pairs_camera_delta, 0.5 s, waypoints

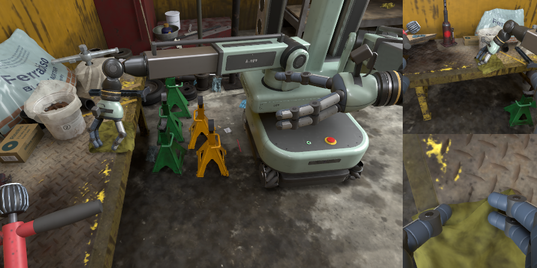R -313 34 790, -17 97 20, -98 -19 10, 38, tips 0 -28 146, 12 27 147, -12 27 147. L 157 -74 460, -96 2 29, 20 -67 71, 126, tips 0 75 145, 12 -74 147, -12 -74 147. Camera 1024, -4 -73 -68

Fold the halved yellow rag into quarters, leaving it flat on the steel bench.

R: position x=+0 y=+6 z=+6 rotation rx=+0.3 ry=+0.1 rz=+0.5 grip=+1 thumb thumb_x=+0 thumb_y=-1 thumb_z=+1 index index_x=+0 index_y=+0 index_z=-1 middle middle_x=+0 middle_y=+0 middle_z=+1
